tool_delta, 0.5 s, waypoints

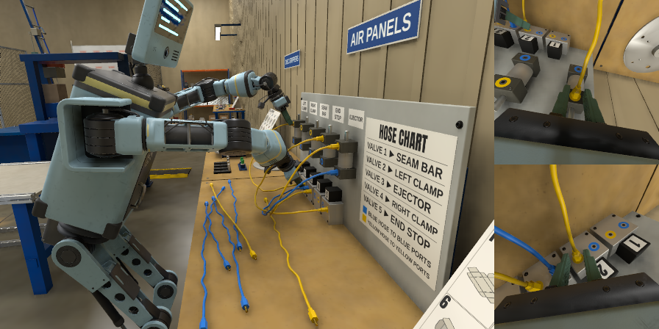R 209 405 1208, 50 74 45, -10 -47 88, 25. L 190 177 1414, 46 89 4, -8 0 100, 25. Base. Camera 466, -1 26 97, 100 3 0

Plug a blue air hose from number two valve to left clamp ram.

R499509320525491521500 L546487411486498477500 B500500500
